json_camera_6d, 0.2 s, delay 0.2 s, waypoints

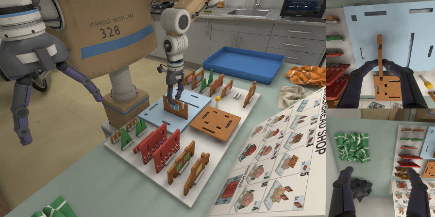R -188 11 339, 7 79 61, 62 -51 60, 126, tips 0 -74 146, 0 74 147. L 51 -31 733, 4 81 59, 62 -48 62, 1, tips 0 9 145, 0 -9 147. Base. Camera 528, -7 -79 -61
{"right": {"position": [-0.188, 0.011, 0.339], "rotation": [-0.784, -0.337, 0.521, 0.617, -0.514, 0.596], "gripper": 0.126, "thumb": [0.000, -0.074, 0.146], "index": [0.000, 0.074, 0.147]}, "left": {"position": [0.051, -0.031, 0.733], "rotation": [-0.784, -0.341, 0.518, 0.619, -0.485, 0.617], "gripper": 0.001, "thumb": [0.000, 0.009, 0.145], "index": [0.000, -0.009, 0.147]}, "base": [0.000, 0.000, 0.000]}

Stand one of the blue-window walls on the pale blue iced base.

{"right": {"position": [-0.188, 0.010, 0.339], "rotation": [-0.784, -0.336, 0.522, 0.617, -0.513, 0.596], "gripper": 0.126, "thumb": [0.000, -0.074, 0.146], "index": [0.000, 0.074, 0.147]}, "left": {"position": [0.049, -0.029, 0.735], "rotation": [-0.780, -0.343, 0.523, 0.623, -0.488, 0.611], "gripper": 0.000, "thumb": [0.000, -0.013, 0.134], "index": [0.000, 0.025, 0.125]}, "base": [0.000, -0.001, 0.000]}
